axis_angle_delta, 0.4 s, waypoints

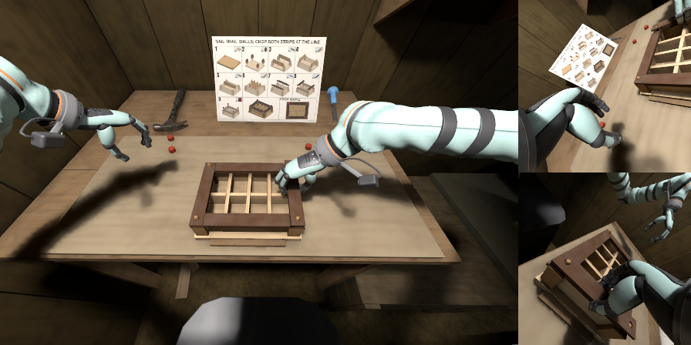R 394 -78 102, 3 1 -100, -1 100 1, 25, tips 13 20 105, 18 57 106, 4 57 105. L 444 280 183, 0 0 -100, -87 50 0, 40, tips 13 -13 105, 18 -66 106, 3 -65 105. Base. Head 1 42. Camera 155 1 459, 63 1 -78, 1 -100 0

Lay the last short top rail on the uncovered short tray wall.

right position: 0.0 0.0 -0.1; rotation: -0.04 0.75 -0.66 0.8; gripper: 1.0; thumb: 0.1 1.8 -0.5; index: -0.1 -1.2 -0.3; middle: 0.0 -0.7 -0.3
left thumb: 0.0 0.0 0.0
base: 0.0 0.0 0.0
head: 0.1 0.0
